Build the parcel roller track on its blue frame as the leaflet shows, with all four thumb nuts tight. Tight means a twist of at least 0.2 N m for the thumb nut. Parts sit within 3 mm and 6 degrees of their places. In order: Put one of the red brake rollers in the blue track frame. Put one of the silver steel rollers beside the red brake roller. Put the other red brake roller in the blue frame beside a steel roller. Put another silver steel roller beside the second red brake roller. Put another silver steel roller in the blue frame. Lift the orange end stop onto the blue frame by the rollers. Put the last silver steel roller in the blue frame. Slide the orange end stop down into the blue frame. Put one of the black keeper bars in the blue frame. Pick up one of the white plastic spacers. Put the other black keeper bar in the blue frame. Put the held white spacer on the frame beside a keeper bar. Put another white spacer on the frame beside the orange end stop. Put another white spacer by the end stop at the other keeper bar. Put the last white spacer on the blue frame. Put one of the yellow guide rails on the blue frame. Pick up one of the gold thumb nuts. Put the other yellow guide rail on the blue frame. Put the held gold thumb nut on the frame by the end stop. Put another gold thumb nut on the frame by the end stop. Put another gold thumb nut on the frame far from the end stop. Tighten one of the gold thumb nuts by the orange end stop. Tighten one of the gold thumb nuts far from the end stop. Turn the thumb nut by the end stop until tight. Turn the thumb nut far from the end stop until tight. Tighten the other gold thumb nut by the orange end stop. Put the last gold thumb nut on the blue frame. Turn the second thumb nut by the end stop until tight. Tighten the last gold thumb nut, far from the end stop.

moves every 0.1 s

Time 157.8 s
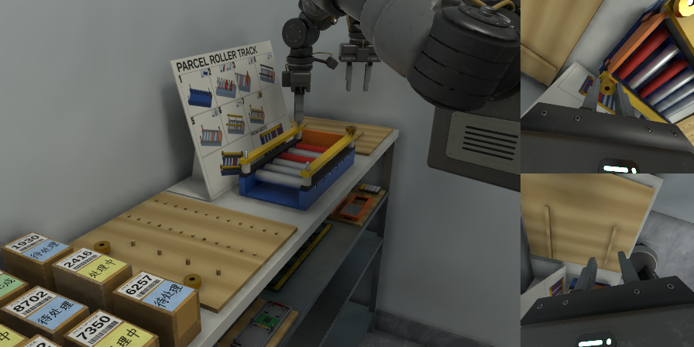C523 R571572573500600500600500497038e629481559 L526584535500600500497500400026e528497473

L500505499
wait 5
L501499499
hold
hold
hold
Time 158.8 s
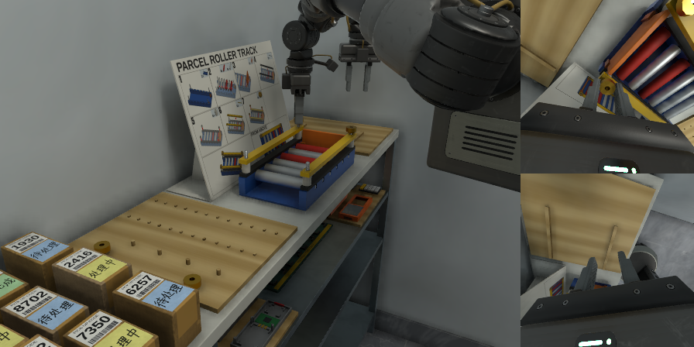C523 R571572573500600500600500497038e629481559 L526585535500600500497500400026e527498473

L501501499
L501502498
L500503499
L500503499500500500515
L500502499500500500510
hold
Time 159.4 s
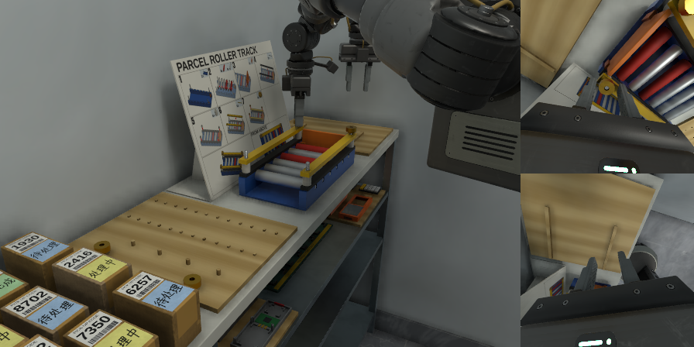C523 R571572573500600500600500497038e629481559 L526586535499600500497500400041e527498473

hold
hold
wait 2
R500499500
R500494500e499494499 L500495499e501493500
R500486500e499486499 L500486500e501485500
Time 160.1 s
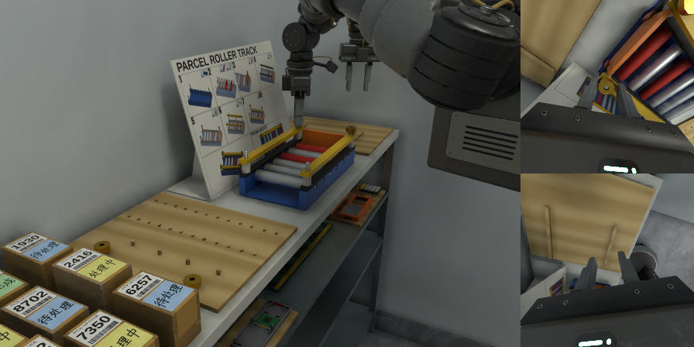C523 R571572573500600500600500497038e629481559 L526585535500600500497500400036e527497473

R500478499e499479499 L500477500e501477500
R500474499e500476500 L501474499e500476500
R500475499e500476500 L501475499e500475500
R500480500e499479501 L500480499e499479501
R500489500e499487501 L499489500e499487501
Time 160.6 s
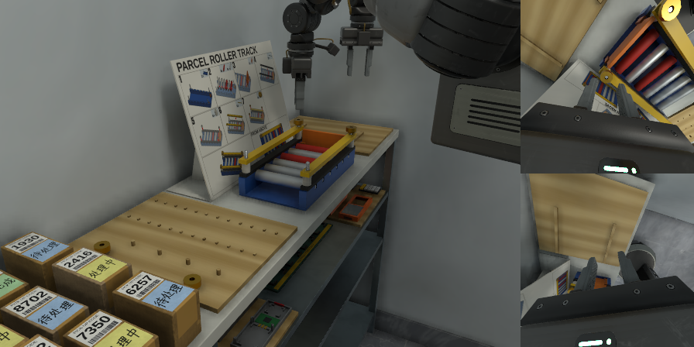C523 R571561573500600500600500497038e629470559 L526574535499600500497500400036e527486472

hold
hold
R500500500
hold
hold
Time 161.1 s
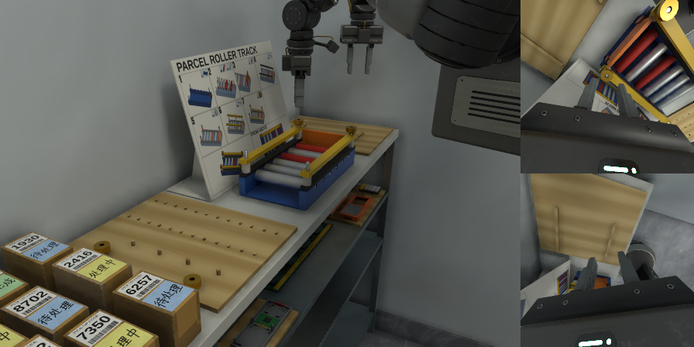C523 R571560573500600500600500497038e629469559 L526573535500600500497500400036e527485473

R498502490500496500500 L497501492500496500505
R496506479500492500500 L493503482500490500500
R491511463500484500500 L487505465500481500500
R486515450500479499500 L483507451500473500497
R483519441500476499500 L480509441500467500500
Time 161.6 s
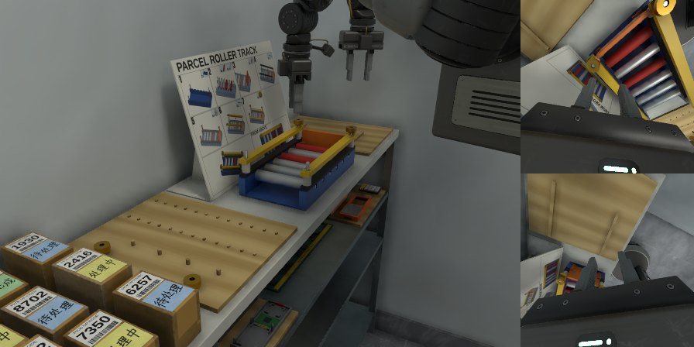C523 R569564561500600500599500515038e626469558 L522575524499600500520500402041e513483465

R483521437500477500500 L478511439500463499500
R483522437500479500500 L477510440500462499500
R484523437500479500500 L477509440499462499500
R484522439500478500500 L479508440499465500500
R485520444500477500500 L480509440500468500500
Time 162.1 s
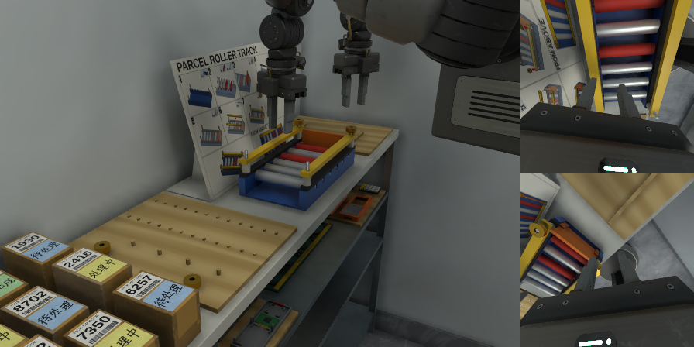C523 R560574531500600501587499550038e609473552 L511580495500600500572500431038e488486443

R489515457500481500500e470506482 L481510439500471500500
R493510471499487500500e481503487 L482511439499472500500e469507449
R498504486 L481510438499471500500e474507448
L480510437499470500500e475508442
L479509436500469499500e478509436
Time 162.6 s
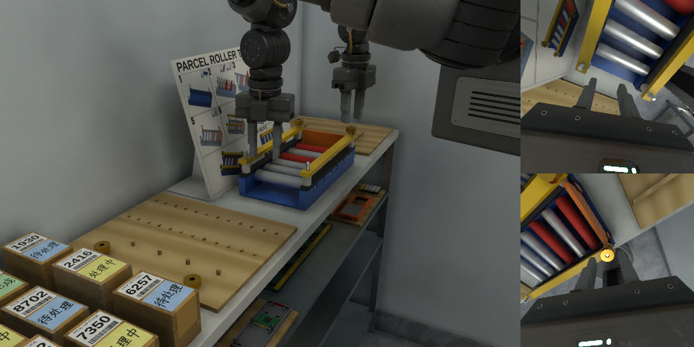C523 R557579518500600500575499566038e600474546 L502585464499600500597501474038e473490417

L479509436500470499500e483509435
L477509437500471500500e487510433
L477510438499472500500e492511433
R500500500 L477509440499472500500
L477508441499470500500
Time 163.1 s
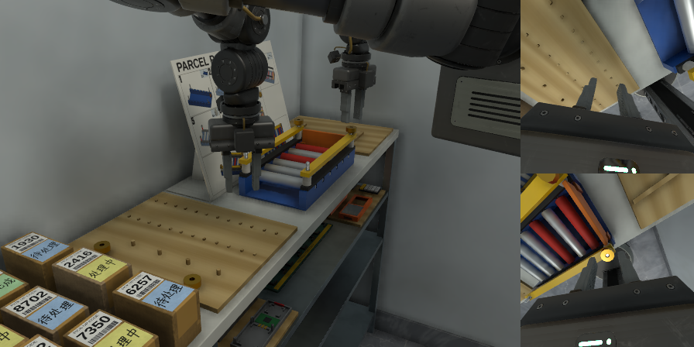C523 R557579518500600500575500566038e600475546 L491589434500600500597500523038e468495384

L479508442500467500500
L480509444500464500500
L480510442500462500500
L479510441499462500500
L479510442499465500500
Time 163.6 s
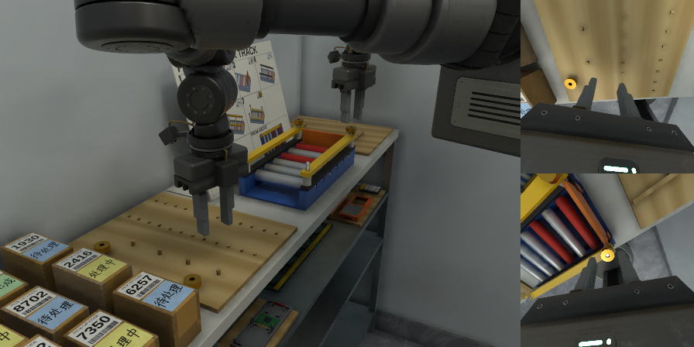C523 R557579518500600500575500566038e600475546 L481594406500600501567499574038e474504350

L480509447499469500500
L485507459500477501500
L491504473500485501500
L496501486499493500500
L498500495499497500500
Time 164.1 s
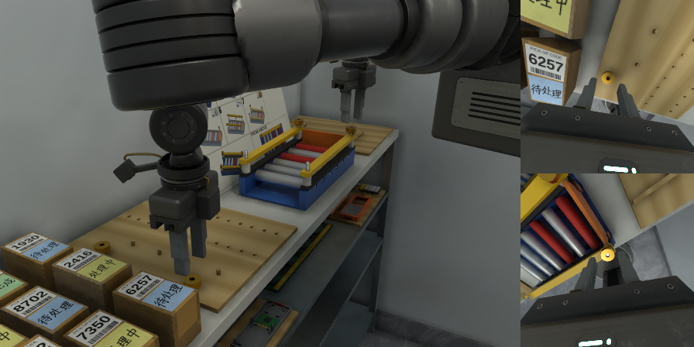C523 R557579518500600500575500566038e600475546 L475597388500600500537499593038e485511332

hold
hold
hold
R501506499500500501500 L501509501
R502512499 L502518502
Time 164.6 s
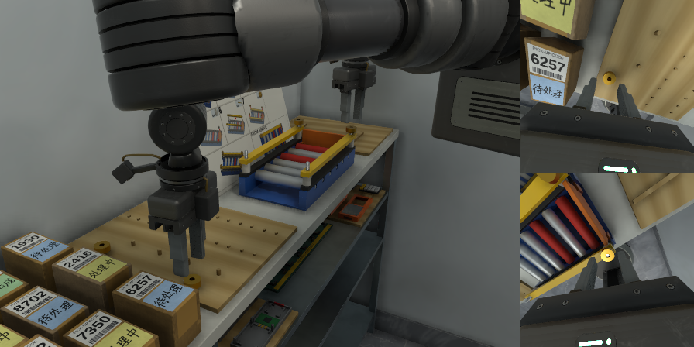C523 R557579518500600500575500566038e600475546 L474598388500600500537500593038e484511332

R502517500 L502524503
R501517501 L501523503
R501512500 L501516501
R501506500501501500475 L501508501500500501475
R500501499500503500500
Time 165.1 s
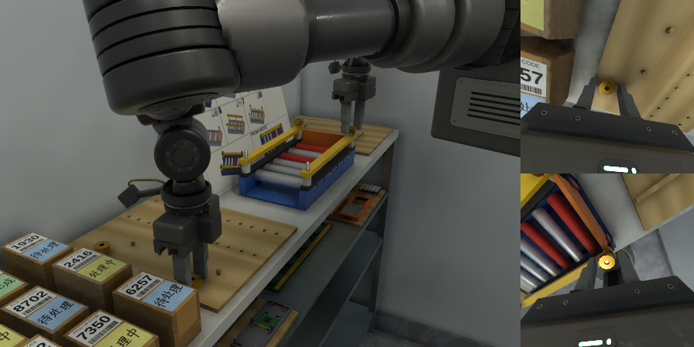C523 R558586518500600500576500565038e598480547 L475607389500600500537500593034e482512335

R500500499500509500500
R500500500500529500500 L500500500
R501500500500550500500 L500499500
R501500500500563500500e502507505 L501492501
R501500500500567500500 L504484504500499500500
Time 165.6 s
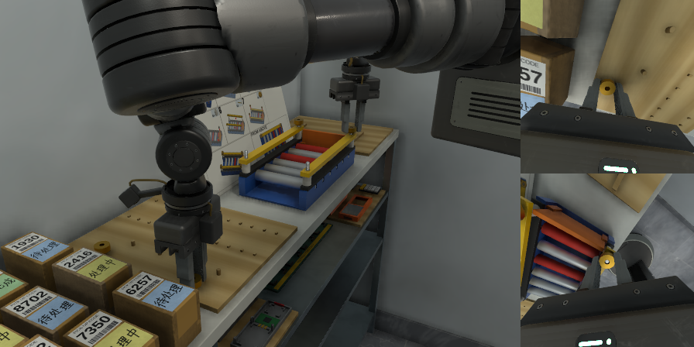C523 R558586517500600500599500515024e598482549 L475606389500600500537500593026e482512335

R501500500500567500500 L513480518500495500500
R502500500500567500500 L524482533500491500500
R502500500499566500500e504507506 L530484547500489500500
R503500500499566500500 L532484553500488499500
R503500500500567500500 L533483555500488499500e474480570
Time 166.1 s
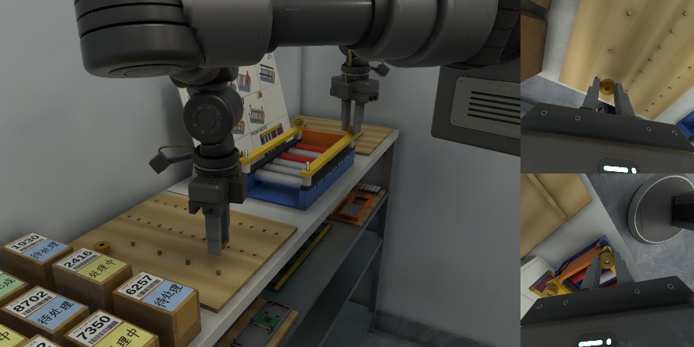C523 R557586517500600500556500417024e600487551 L485598406499600500524500597026e474507351

R503500500500566500500 L533482553500489499500e480478573
R503500500500566500500 L535480553500489500500
R503500499500566500500 L537479553500489500500
R503500499499566500500 L539479553500490500500
R503500499499567500500e502508503 L540479553501490499500e508476578
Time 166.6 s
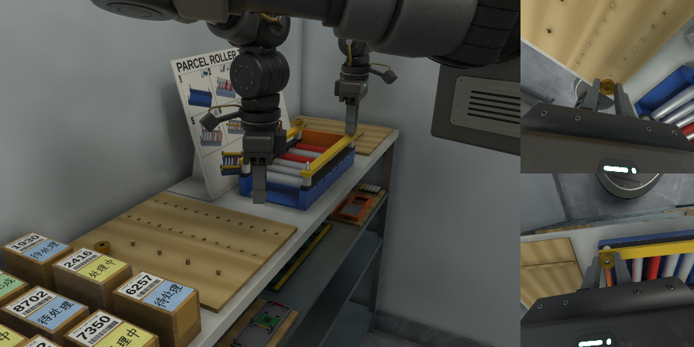C523 R557586518499600500451500413024e601492553 L502588432499600499506501600026e467496389

R503500499499566500500e501502501 L542480552501489499500
R503500498499567500500e500496499 L543481550500487500500
R503500498499567500500 L541484546500487500500
R503500498499567500500 L536487540500488500500
R502500498499567500500e501502501 L525493527501492499500
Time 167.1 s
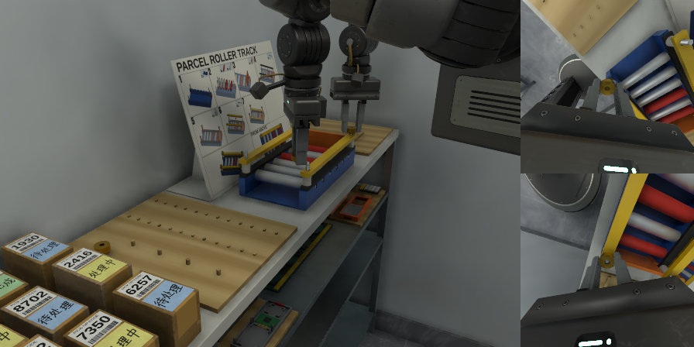C523 R557586518499600500400499505024e601493553 L521580455500600499486500599026e476486423

R502500499499563500500e500494498 L515499515
R502500499499542500500 L506502505501498500500
R502500499499518500500 L501502501500499500500
hold
hold
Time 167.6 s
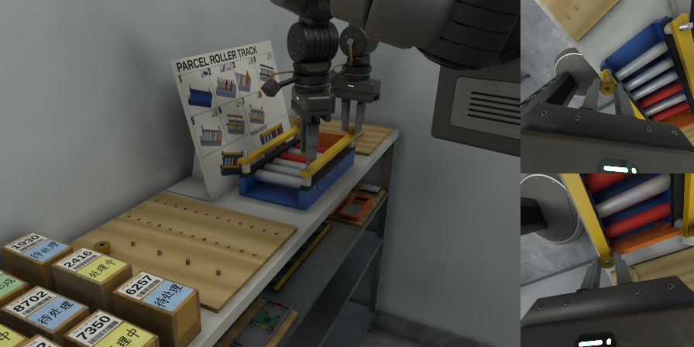C523 R558586518499600500421499561024e601491553 L524581459500600500482500598026e479486428

hold
R502500499500524499500 L500503499
R502499499500549500500 L500507500
R502499499499565500500e500497499 L501508500500500501500
R502499499499566500500 L502505501
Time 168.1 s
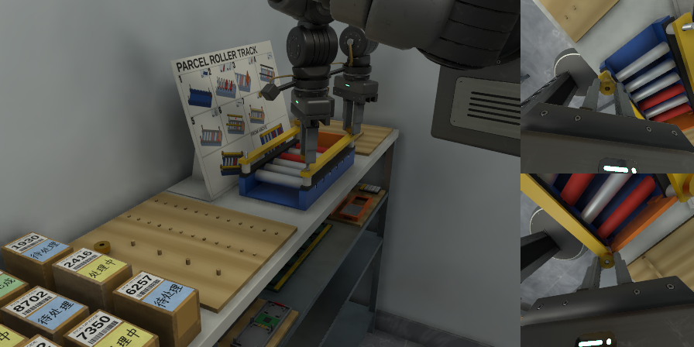C523 R558586518499600500462499592024e601492553 L524583459500600500482500598026e479488429

R501499499499566500500e499498499 L501502500
R501499499499562500514 L499501500
R501499500499539500512 L499501499
R501499500499509500500 L500502498
R499500500500475500500 L500505499
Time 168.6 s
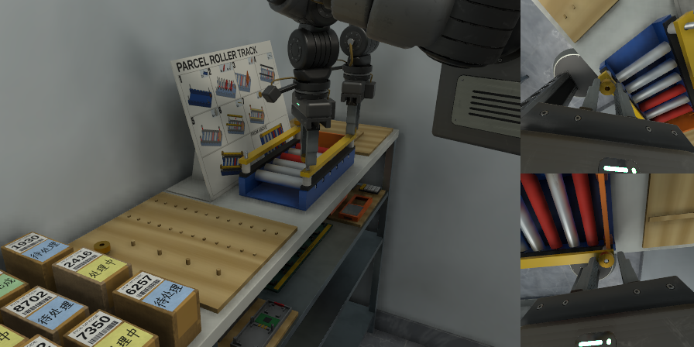C523 R558586518499600500537500593036e601493554 L525583459500600500482500598026e478489429

R499500500500454500500e499492497 L500507500
R499499499500461500500 L500505501
R500499500500481500500
hold
hold
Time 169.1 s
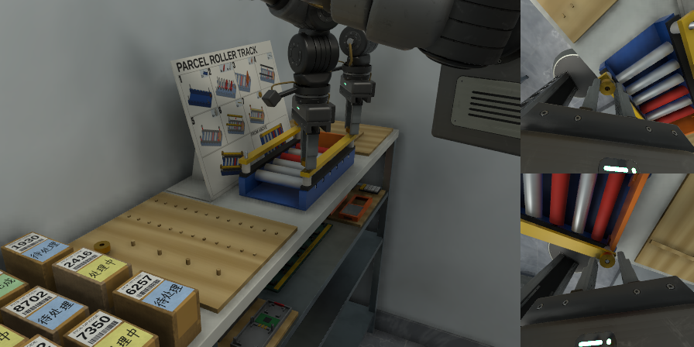C523 R558586517499600500492500600036e601491553 L525585459499600500482500598026e478491430

L500500500
R500500500500487500500
R501500499501463500500 L500501500501500499500
R501499499501444500500 L501502500501512499500
R501499500501435500500e499490496 L500502499500534500500
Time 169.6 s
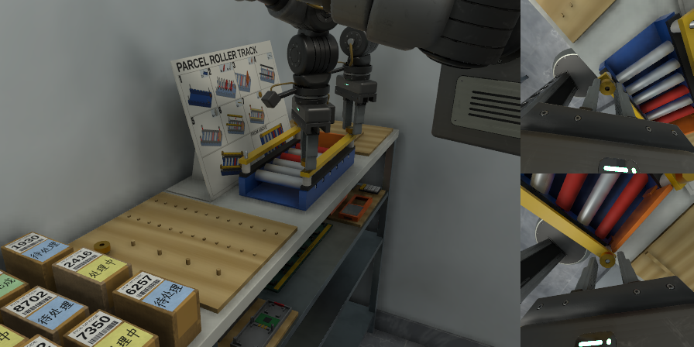C523 R558586517499600500453499588036e600490552 L525586459500600501486499599026e478491429

R500500500500433500500 L500500499500552500500
R500500501500433500500e499489496 L500499500500560500500e501499500
R500500500500433500500 L499499500500562500500
R500500500501433500500 L499499500500561501500
R501501499501432500500e497492495 L499500500501562501500
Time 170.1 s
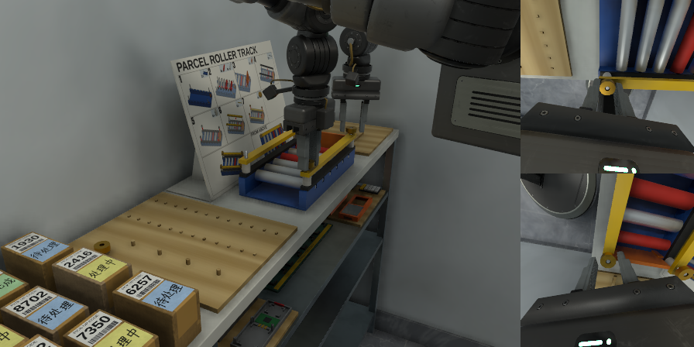C523 R558586517499600500400499498036e600485551 L525586458500600500572500569026e478492429

R500501499500432500500 L499500501501562500500
R500500499500433500500e497489493 L499500501500562500500e500499500
R500500500500433500500 L499500501500562500500
R501500501501433500500 L499500501500561500500
R501500501500433500500e498490494 L499500502501561500500
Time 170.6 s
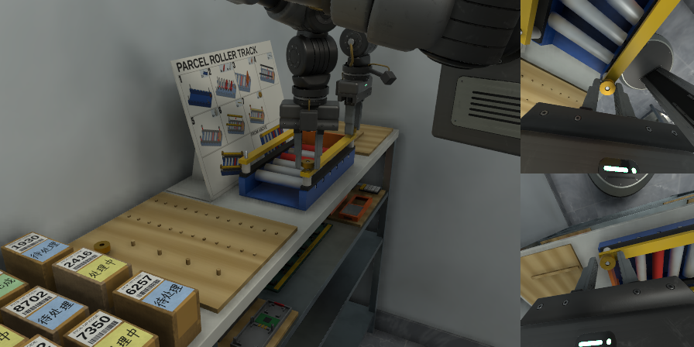C523 R558586517500600500458500409036e598481548 L524586458500600500597500475026e477493429

R500500501500433500500 L499500502501561500500
R500500501500434500500 L500500501501561500500e501498500
R500500501500433500500 L500499501500562501500
R500499500500433500500e497489492 L500500501500562501500
R501499500500433500500e499496497 L500500501501561500500e502493501
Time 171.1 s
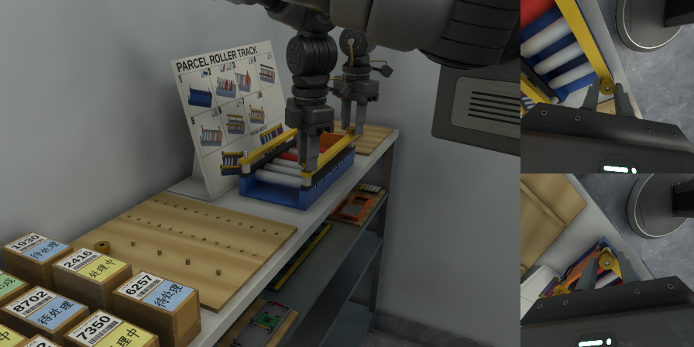C523 R558586517500600500564500423036e597476545 L524586458500600500528500404026e478493429

R500500500500434500500 L500500501501561500500e503489501
R500500501500433500500 L500500501500562500500
R500500501500433500500e501501501 L500500501500561500500
R500499500500434500500 L501500500500547500515
R500500500500434500500 L501498500500523500510
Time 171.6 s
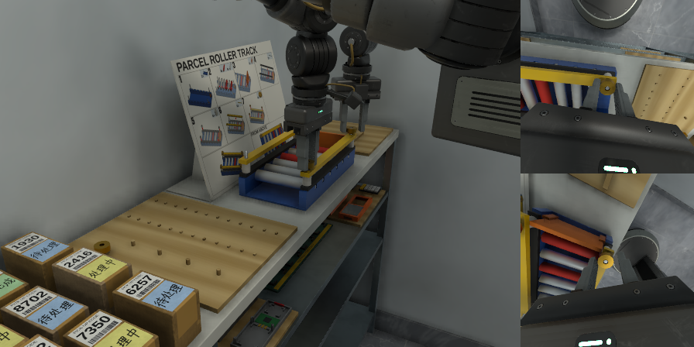C523 R558586517500600500597500523036e597476544 L524586459500600500437500422026e478490429

R500500501501448500477 L501498500500491500500
R500500499500474500500 L501498499500461500500e502495501
R500500499500509500500 L500500499500443500500
R501500501500539500500 L500500500500437500500
R502500501500558500500 L500500501500435500500
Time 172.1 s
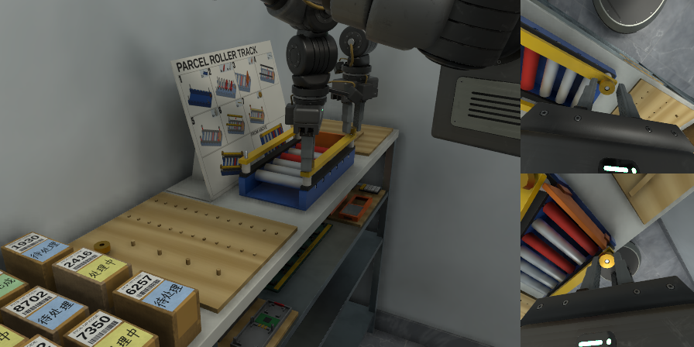C523 R558586517500600500589500546024e597476544 L524586459500600500490500401036e479490429

R502500501500566500500 L501500500500435500500e501497501
R502500501500568500500 L501500500500435500500
R502500501500567500500 L501499500500436500500
R502500501499568500500 L501499500500435500500
R502500501499568500500e504509507 L501499500500435500500e500498500
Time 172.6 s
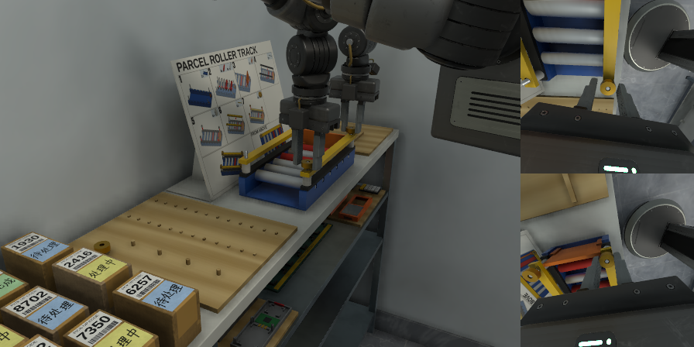C523 R557586517500600500582500442024e598481548 L524586459500600500583500444036e479489429

R503500501500569500500 L501500500500434500500
R503500501500567500500 L501500500500435500500e501497501
R504500500500567500500 L500500500500435500500
R504499500499568500500 L501499500500435500500
R504499500499569500500e503509505 L501499500500434500500e500498500
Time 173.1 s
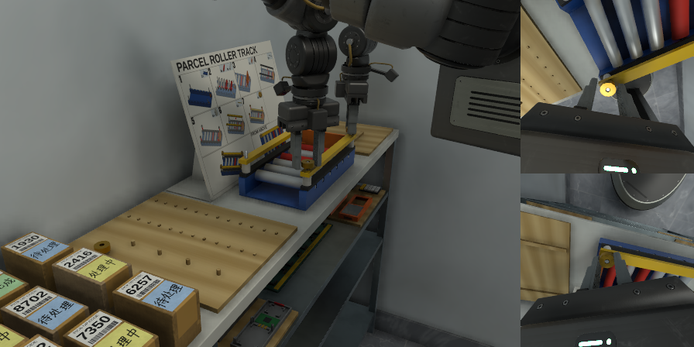C523 R557586517499600500483500401024e600486551 L524586459500600500588500548036e479489430

R504500500499568499500e502508504 L502499499500435500500
R504500500499567499500e502508504 L501499500500435500500
R504500500499567499500e503510505 L501500500500436500500
R504499499499567499500e503509505 L501500500500435500500
R503499499499568500500e503509505 L501500499500435500500
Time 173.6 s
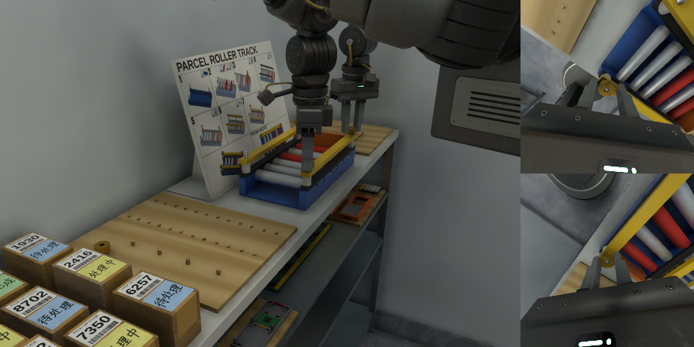C523 R557586518499600500404499472024e600489552 L524586459500600500498500600036e479488430

R503499499499567500500 L501499499500435500500
R503499499499567500500 L501499499500436500500
R502499499499568500500e502502502 L501499500500435499500e502498500
R502499499499568500500e501496500 L501499500500435499500
R502500499499568500500 L501500500500435500500
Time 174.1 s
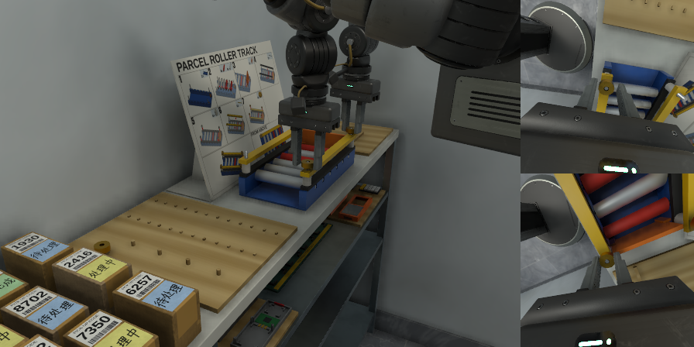C523 R558586518499600500433499574024e601492553 L524586459500600500410500545036e479487430

R502500499499567500500e501505502 L501500500500435500500
R502500499499568500500 L501500500500449500477
R502500499499567500500e501497500 L500500500500476500500
R502500500499553500514 L501500499500509500500
R502500500500526500512e500493498 L500499499500539500500
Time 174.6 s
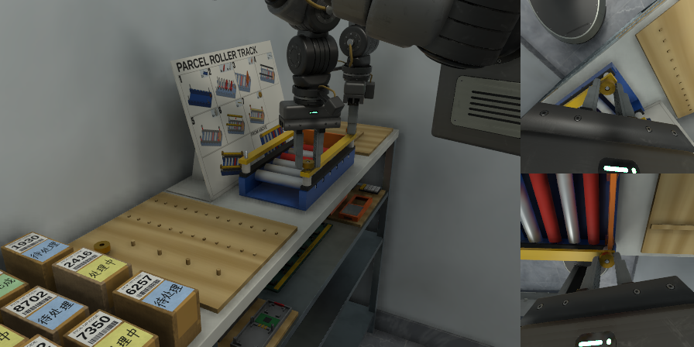C523 R558586517499600501532500595024e600492553 L524586459500600501401500486025e480487430

R502500501500492500500 L500499500500558500500
R501500500500461500500 L500498500500565500500e500498499
R500500500500443500500 L500498500500566500500
R500500500500434500500e499491497 L500498501500568501500
R500500500500434500500 L500498501500567501500
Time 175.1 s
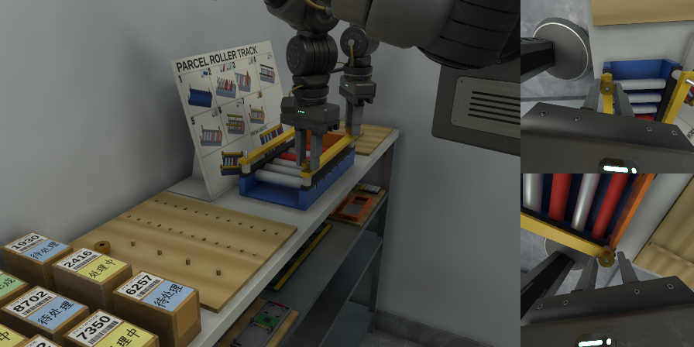C523 R558586518499600500474499597036e600489552 L524586459500600500438500579024e479488430

R500499499500434500500 L500498501500566500500e500498500
R500499500500433500500 L500498501501567500500
R500499500501433500500e497489494 L500498501501567500500
R500500500501433500500 L500498501501567500500
R500500500500433500500e497488493 L500498500501567500500
